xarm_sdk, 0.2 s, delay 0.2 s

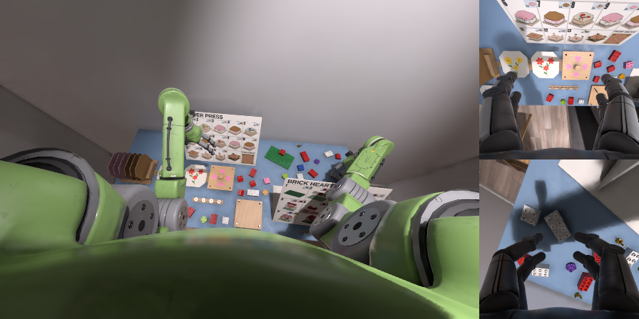R 457 -508 858, 0 1 -100, -57 82 1, 47, tips 19 -31 147, 18 31 147, -18 32 147, -18 -32 146. L 401 225 1073, 0 0 -100, 0 -100 0, 126, tips 18 74 147, 18 -74 147, -18 -74 147, -18 74 147. Base. Camera 93 6 1668, 41 4 -91, 11 -99 0
right.set_servo_cartesian([457.5, -507.8, 857.6, 179.7, 0.1, -145.5])
right.set_gripper_position(315)
right.move_thumb(18.5, -31.5, 146.8)
right.move_index(18.4, 31.3, 146.7)
right.move_middle(-18.4, 31.7, 146.6)
right.move_ring(-18.4, -31.9, 146.4)
left.set_servo_cartesian([401.0, 224.6, 1073.0, -179.9, 0.0, 0.0])
left.set_gripper_position(850)
left.move_thumb(18.4, 74.0, 146.6)
left.move_index(18.4, -74.1, 146.5)
left.move_middle(-18.4, -74.1, 146.5)
left.move_ring(-18.4, 74.1, 146.5)
base.move(0.0, 0.0, 0.0)

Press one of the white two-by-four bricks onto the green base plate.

right.set_servo_cartesian([445.9, -516.0, 841.8, 180.0, 0.2, -122.1])
right.set_gripper_position(316)
right.move_index(18.4, 31.6, 146.8)
right.move_middle(-18.4, 32.0, 146.7)
right.move_ring(-18.4, -32.2, 146.5)
left.set_servo_cartesian([401.0, 224.4, 1073.1, -179.9, 0.0, 0.0])
